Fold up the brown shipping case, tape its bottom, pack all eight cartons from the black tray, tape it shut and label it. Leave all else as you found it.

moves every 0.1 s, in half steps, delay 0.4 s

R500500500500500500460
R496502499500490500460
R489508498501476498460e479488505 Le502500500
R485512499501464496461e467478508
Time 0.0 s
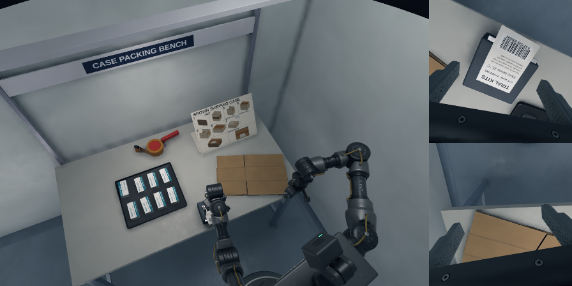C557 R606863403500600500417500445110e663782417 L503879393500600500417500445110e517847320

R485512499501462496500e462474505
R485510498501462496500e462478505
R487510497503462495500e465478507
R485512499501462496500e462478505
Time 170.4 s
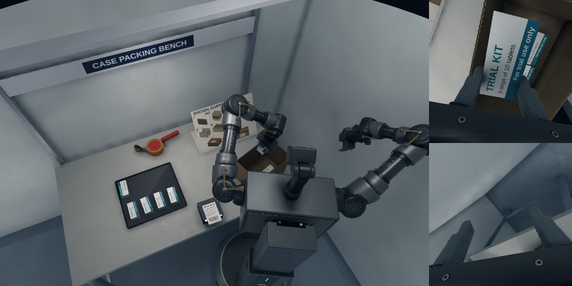C557 R682841474504593537490538408080e710739410 L576853468489599513565517426046e532755465

L502544501
L503590503
L499612504
L496610507
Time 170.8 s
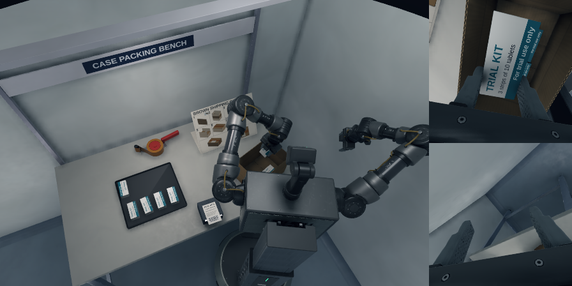C557 R682841474504593537490538408080e710739410 L576853467489599513565517426046e532755465

L492610508
L492610510e514584505
L491610513
L491606513e496588501
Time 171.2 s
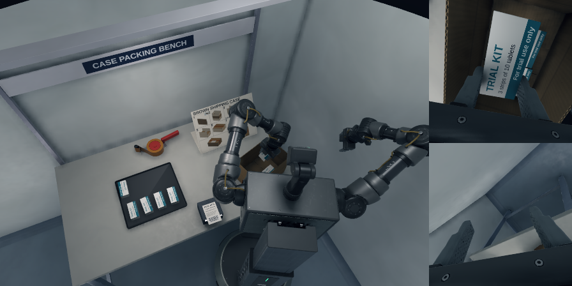C557 R682841474504593537490538408080e710739409 L577868468488598513565517426046e535766467

L490582511e490580500
L491554506e487560499
L493538504e491540498
L495530503502500500515e497526497
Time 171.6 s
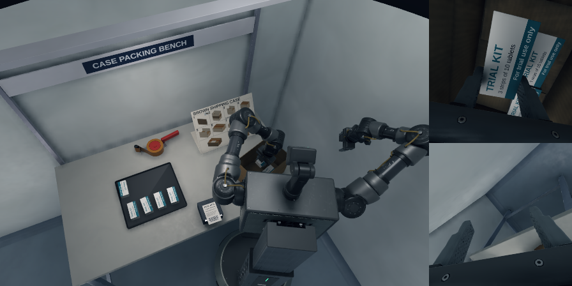C557 R682841474504593537490538408080e710739410 L575891470488599512565517426046e537784469

L498520500500500500511e500516498
L500506500500500500500e502504500
hold
hold
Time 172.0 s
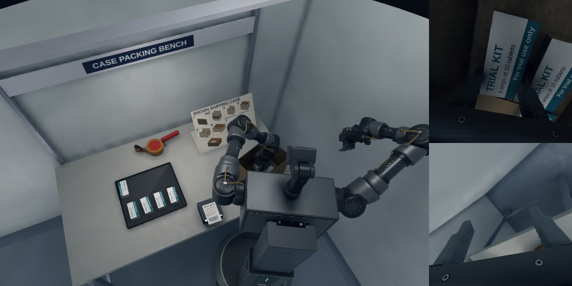C557 R682841474504593537490538408080e710739410 L573906472488598513565517426046e535799468

hold
hold
L502454493
L507406488
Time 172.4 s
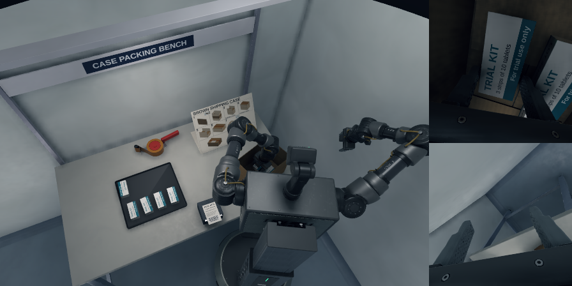C557 R682841474504593537490538408080e710739410 L573907472488598513565517426057e536799468

L509378487
L509378487
L510380489
L510384491e502394489
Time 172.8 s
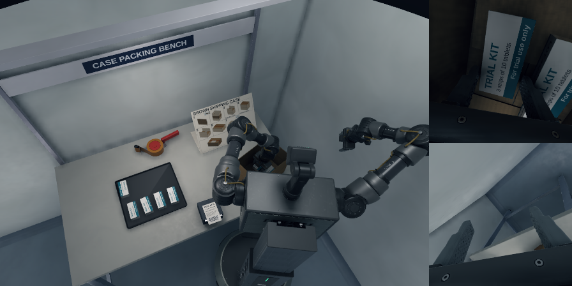C557 R682841474504593537490538408080e710739410 L574901471489598513565517426057e535792469

L505386497e502384481
L494390501498500500507e483396481
L456416515500494498500e444428491
L418448526500486498500
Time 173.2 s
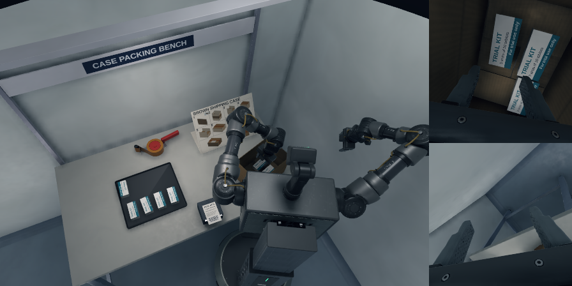C557 R682841474504593537490538408080e710739410 L576876469489598513565517426057e534773469

L391478535499482496500
L384492541499482496500
L386500540500484498500
L390500537500484498500
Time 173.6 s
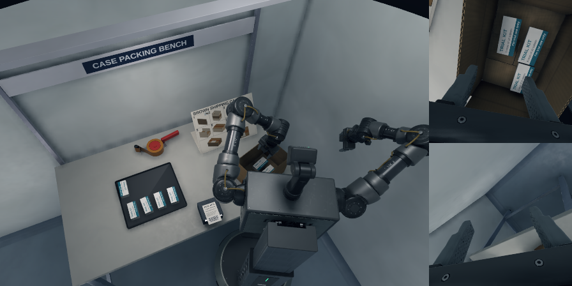C557 R682841474504593537490538408080e710739409 L571857470489598513567517428064e524757467

L391504533500484498500e389502484
L388506530500484498500e396504478
L387504528500484498500e396504472
L389504525499482496500e399508467
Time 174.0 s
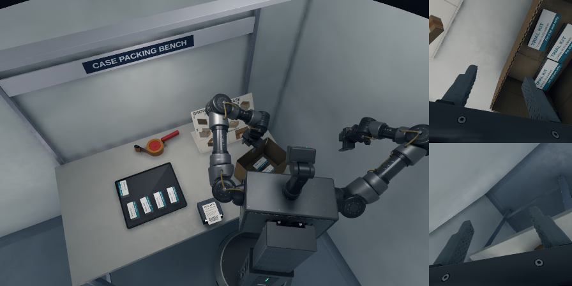C557 R682841474504593537490538408080e710739409 L547855478490599511576515436064e499757466

L386506524499482496500e402512462
L384510522500482498500e408516459
L384510522501482498500e417516456
L386512522501482498500
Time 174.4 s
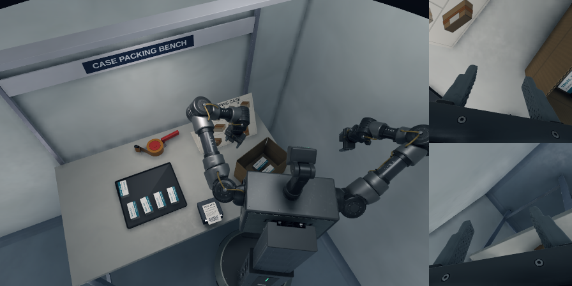C557 R682841474504593537490538408080e710739409 L527856484491599510582513444064e482758463

L383512520500482498500
L383512518500482498500
L384512514500482498500e438534456
L385514510500482498500
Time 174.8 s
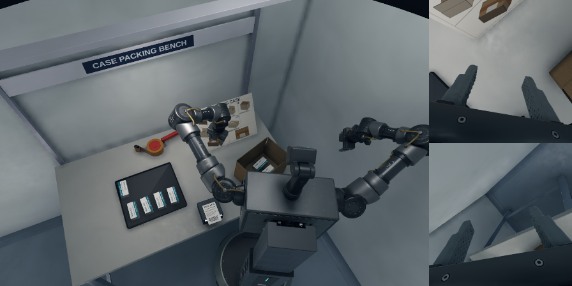C557 R682841474504593537490538408080e710739410 L503858488492599508589511456064e463761454

L387516503500482498500
L386516495500482498500
L388516490500482498500
L390516488500482498500
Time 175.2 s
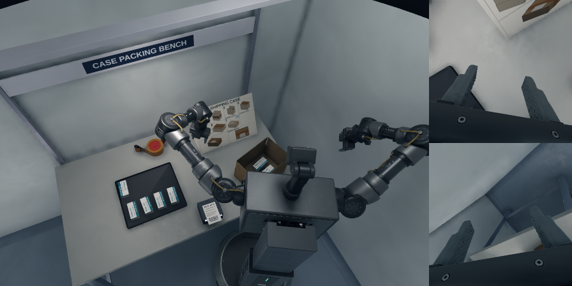C557 R682841474504593537490538408080e710739409 L476861492494600507595508469064e446768442

L389514482500482498500e462530456
L389514476500482498500e468530461
L390516469500482498500e472520462
L392518465500482500500
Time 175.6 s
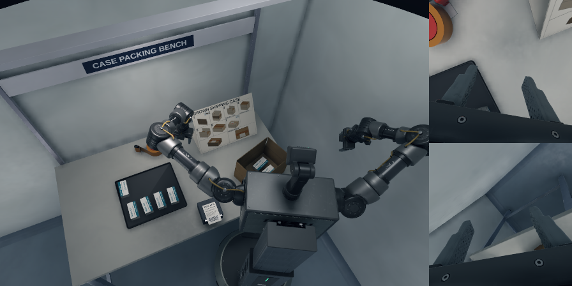C557 R682841474504593537490538408080e710739409 L455864491495600505598506480064e439772435

L395518458500482500500
L397518449500482498500
L399516442500484498500
L402516437500484498500
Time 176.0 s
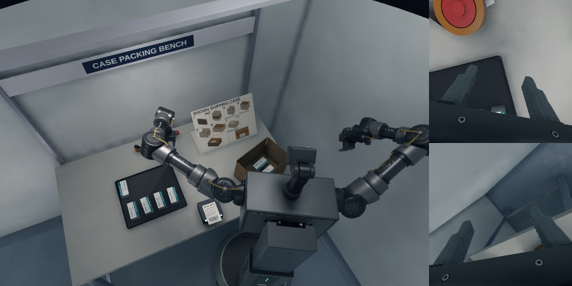C557 R682841474504593537490538408080e710739409 L429868486496600504600504494064e431778425

L402516436498482500500
L404516437498482499500e489526482
L408516434498482499500
L410518427498482499500
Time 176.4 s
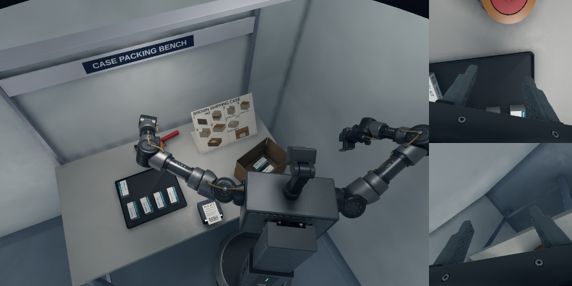C557 R682841474504593537490538408080e710739409 L411871476498600503600502505064e428781419

L411518423498482500500
L415518420498482500500
L416520418498482500500e512544522
L422518424500484500500e515558529
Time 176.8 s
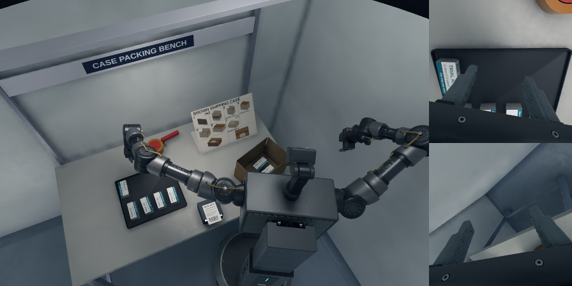C557 R682841474504593537490538408080e710740409 L391874463499600502598501518064e425785414

L449512451500490500500e512544516
Le503518505
hold
hold
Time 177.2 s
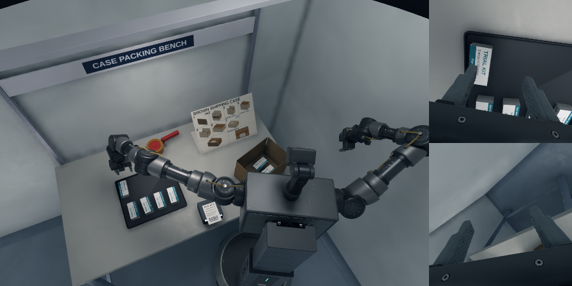C557 R682841474504593537490538408080e710739409 L373878446500600500595500531064e426791416

hold
L502536491
L506572484
L507590480
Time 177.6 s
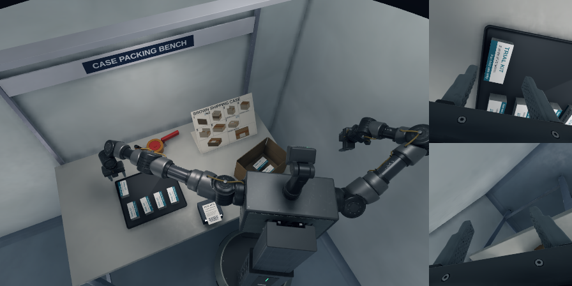C557 R682841474504593537490538408080e710739410 L367880440500600500594500535064e428797418

L506586482
L505572486
L503556495
L502548501
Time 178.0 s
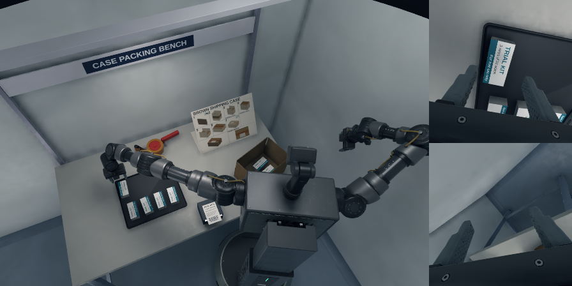C557 R682841474504593537490538408080e710739410 L367887438500600500594500535064e427800415

L500544502
L500530502
hold
hold
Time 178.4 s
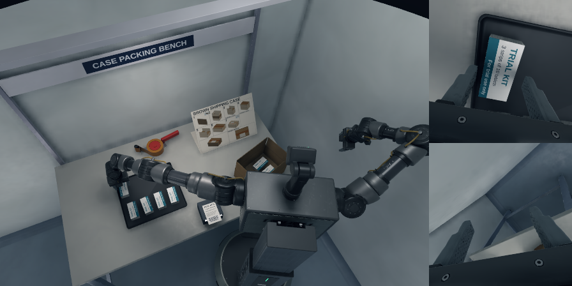C557 R682841474504593537490538408080e710739410 L368903436500600500594500535064e429811413

L500500500500500500474
hold
L500500500
hold
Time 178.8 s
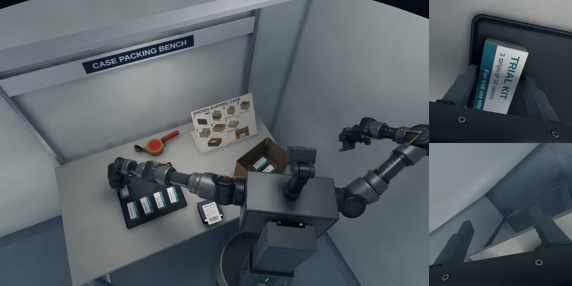C557 R682841474504593537490538408080e710739410 L369909436500600500594500535064e430815414

hold
hold
hold
L500498500500500500490
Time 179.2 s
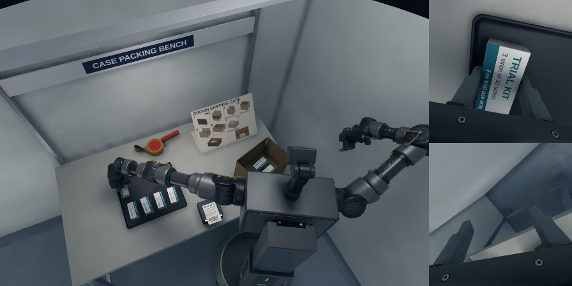C557 R682841474504593537490538408080e710739410 L369909436500600500594500535047e430816414

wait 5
L503454505
L509412512
L527394524500504500500
L551408541500512500500
L568430558500516500500
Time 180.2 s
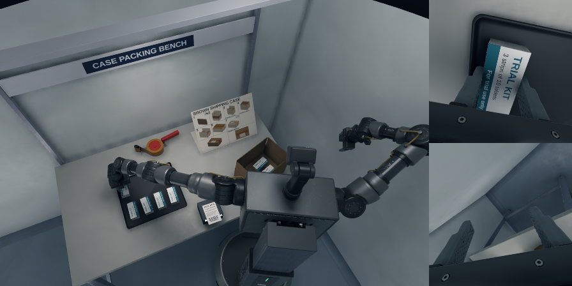C557 R682841474504593537490538408080e710739410 L369908436500600500594500535046e430816414

L578452567500518500500
L584464566500518500500
L589464561500516502500
L591464554502518501500
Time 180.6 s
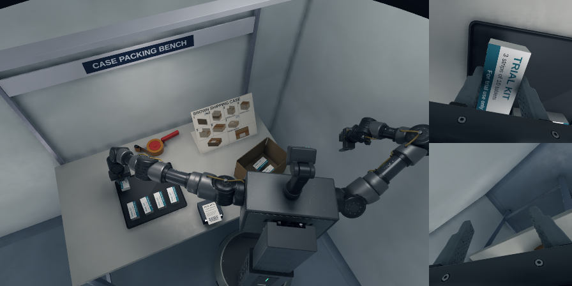C557 R682841474504593537490538408080e710739410 L375888443499600501595501530046e423793408

L595466551502520501500
L597468550502522501500
L599470550500520502500
L602470547500520500500
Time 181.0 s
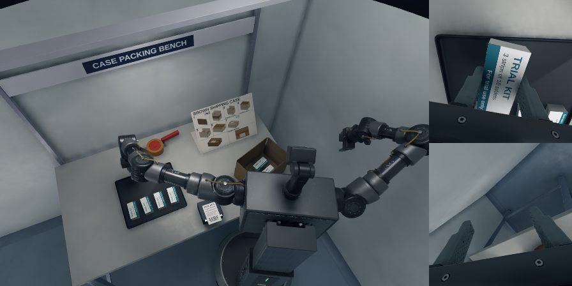C557 R682841474504593537490538408080e710739410 L393881456497600502598502518046e422789405

L605470542500520500500e510484531
L607474533500518502500e510484531
L611476524502518501500e513486530
L610480518500518502500
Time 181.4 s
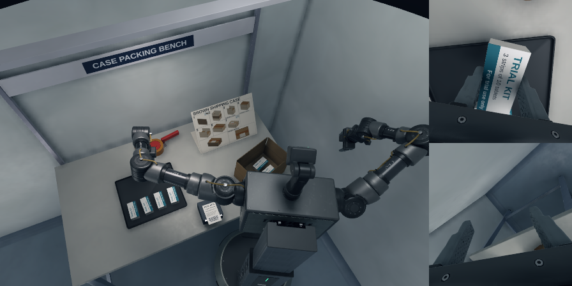C557 R682841474504593537490538408080e710739410 L413874467496600503600504503046e423787408

L609480517500518500500
L610482512500518502500e524474546
L613480507500520502500e529466553
L614476501500520502500e537458557
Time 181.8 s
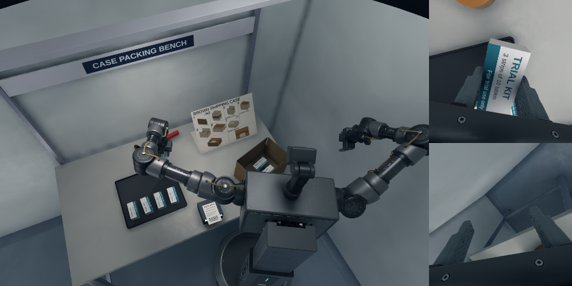C557 R682841474504593537490538408080e710739410 L435869473495600505599506490046e426784415

L616476494500520502500e541454558
L612476487500520502500
L613476483499520502500e552458561
L611480481499518502500e564458567
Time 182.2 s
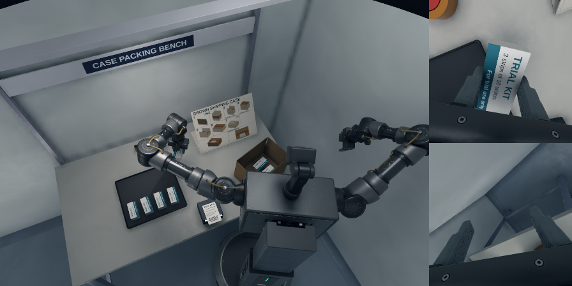C557 R682841474504593537490538408080e710739410 L458865476494600507597508476046e431778426

L611482481500518502500e572460567
L610482479500518502500
L608482478500518502500
L610484477500520502500e602454564
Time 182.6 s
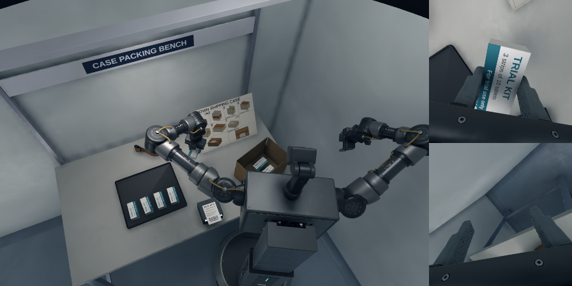C557 R682841474504593537490538408080e710739410 L482860473492599508592510463046e442769439

L612486477499520502500e616448560
L614484476499518504500e621458555
L613488474499518502500e621476547
L611490473500518502500e623480538
